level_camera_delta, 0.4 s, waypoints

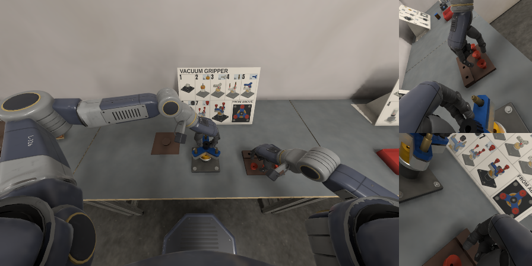R 244 525 246, 0 100 0, -39 0 92, 27, tips 15 18 124, 15 76 126, 6 44 74, -10 40 66, -22 39 59. L 28 451 295, 0 100 0, -100 0 -9, 24, tips 15 -26 124, 24 -65 125, 6 -65 125, -10 -42 56, -22 -42 51. Base. Head 0 52. Camera 591, 0 79 61, 100 0 0

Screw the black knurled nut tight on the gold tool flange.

R500501500500500500499t500500500i500500500m500500500r500500500l500500500 L500501500501584500485t500485496i499508498m500505498r500499500l500500500 B500500500
